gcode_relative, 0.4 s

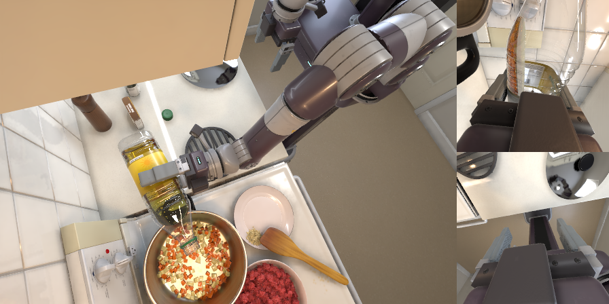R 287 13 224, 0 0 -100, 0 -100 0, 94. L 688 260 209, 100 -1 -1, 1 -11 99, 80. Camera 643 380 706, -26 -25 -93, -91 38 16

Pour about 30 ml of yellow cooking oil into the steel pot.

T2 G91 G1 X0.8 Y6.5 Z-1.2 A-1.8 B-0.2 C-0.1 S70.6
